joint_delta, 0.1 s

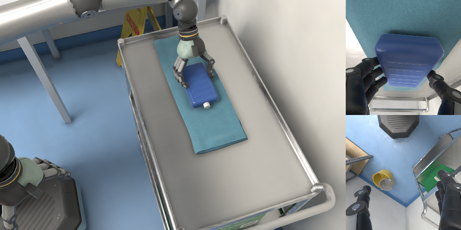R joints 139 3 -113 90 -71 49 85, 484 31 1114, 0 0 -100, 0 100 0, 126, tips 0 -75 145, 23 74 147, 0 74 147, -23 74 147. L joints 107 44 141 38 74 33 54, 587 629 899, 35 -31 -88, 71 71 3, 84, tips 0 55 145, 23 -47 147, 0 -47 147, -23 -40 146. Torso joints 670. Camera 844 -19 1812, -24 45 -86, 89 46 -1

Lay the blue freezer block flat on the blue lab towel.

R500500500499500500500500 L501495493504498498499485t500470498i500521498m500520498r500507500
